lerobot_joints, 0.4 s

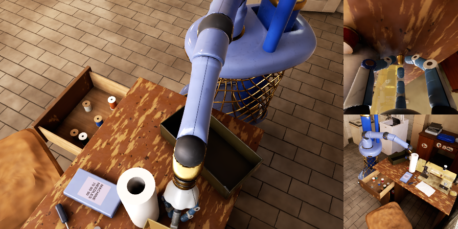R joints -56 70 7 40 -9 46 -57, 455 635 170, 21 35 -91, -49 85 20, 24, tips 0 -20 146, 17 10 146, -18 10 146. Torso joints 466. Camera 521 802 978, -16 -52 -84, -96 29 0
{"j1.pos": -55.7, "j2.pos": 70.1, "j3.pos": 7.2, "j4.pos": 39.8, "j5.pos": -8.5, "j6.pos": 46.4, "j7.pos": -56.8, "grip.pos": 17, "thumb_x.pos": 0.0, "thumb_y.pos": -20.2, "thumb_z.pos": 145.9, "index_x.pos": 16.8, "index_y.pos": 9.8, "index_z.pos": 146.1, "middle_x.pos": -17.8, "middle_y.pos": 10.4, "middle_z.pos": 145.8, "t1.pos": 466.3}

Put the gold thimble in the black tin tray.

{"j1.pos": -55.8, "j2.pos": 71.8, "j3.pos": 7.2, "j4.pos": 37.8, "j5.pos": -8.6, "j6.pos": 46.6, "j7.pos": -56.9, "grip.pos": 15, "thumb_x.pos": 0.0, "thumb_y.pos": -18.9, "thumb_z.pos": 145.2, "index_x.pos": 14.2, "index_y.pos": 8.4, "index_z.pos": 145.2, "middle_x.pos": -15.4, "middle_y.pos": 8.9, "middle_z.pos": 145.0, "t1.pos": 466.3}
